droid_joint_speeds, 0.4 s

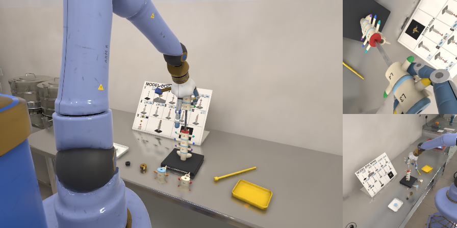R joints -14 7 -38 117 18 24 -19, 529 -182 267, 53 -18 -83, 79 -26 56, 80, tips 0 -110 129, 15 8 147, -15 8 147. Torso joints 530. Base. Camera -270 -190 525, 93 8 -35, 10 -99 4

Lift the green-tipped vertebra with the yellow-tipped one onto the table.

[-0.07, -0.08, -0.05, -0.09, -0.19, 0.14, 0.17, 0.54, 0.000, 0.000, 0.000, 0.000, 0.000, 0.000, 0.000, 0.000, 0.000, 0.000, 0.000, 0.000, 0.000]
